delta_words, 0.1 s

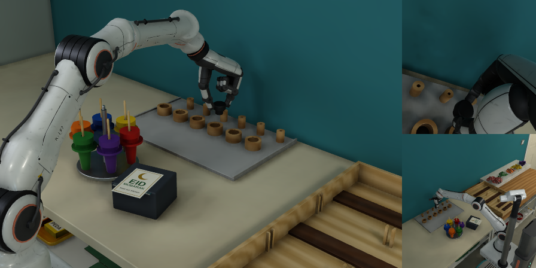R 60 686 1609, 2 100 1, 88 -3 47, 17, tips 27 40 176, 21 93 178, 9 64 89, -14 61 79, -31 59 72. Base. Camera 779, 0 44 90, 100 0 0

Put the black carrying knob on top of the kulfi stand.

R left 18 up 12 near 15 ccw 8 close 16t500531490i505470490m500500500r500500500l501500500 B500500500
